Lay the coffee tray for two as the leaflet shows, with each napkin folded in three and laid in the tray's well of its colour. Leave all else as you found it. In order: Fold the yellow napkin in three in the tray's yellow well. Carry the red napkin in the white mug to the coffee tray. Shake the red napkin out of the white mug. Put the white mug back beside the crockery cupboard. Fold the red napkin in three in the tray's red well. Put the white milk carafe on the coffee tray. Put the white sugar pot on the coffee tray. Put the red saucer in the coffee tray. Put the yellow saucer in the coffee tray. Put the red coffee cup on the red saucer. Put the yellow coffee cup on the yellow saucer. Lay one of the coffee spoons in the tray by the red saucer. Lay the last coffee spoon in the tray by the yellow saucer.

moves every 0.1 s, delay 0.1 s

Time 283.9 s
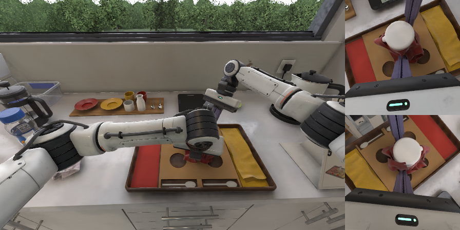C539 R536606348468589468430501571002e584548299 L522609327510590543597501476002e440559295 E497539

L501510498
hold
L500508497
hold
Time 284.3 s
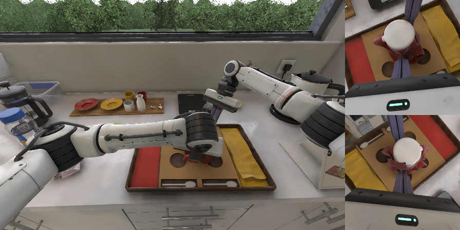C539 R536606348468589468430501571002e584549299 L522609327510589544597500476002e440559295 E497539

hold
R502508501
R502510502 L500509498
R502511502 L500510498
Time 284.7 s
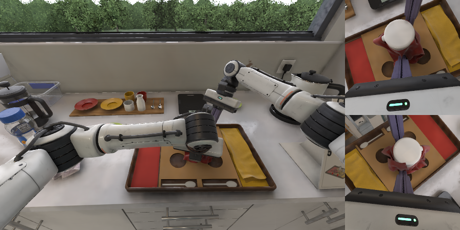C539 R536606348468589468430500571002e584549299 L522610327511589544597500476002e440559295 E497539

R502513502 L500511497
R503514502 L500511497
R503515502 L500511497
R503516503 L500512497
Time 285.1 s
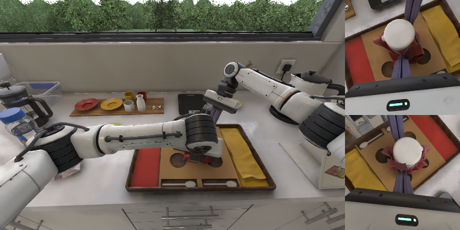C539 R535607348467589467429500571002e584549299 L522610327511589544597500476002e440560296 E497539

R503518503 L500513497
R503519502 L500514497
R503520503 L500514497
R504521503 L500515497
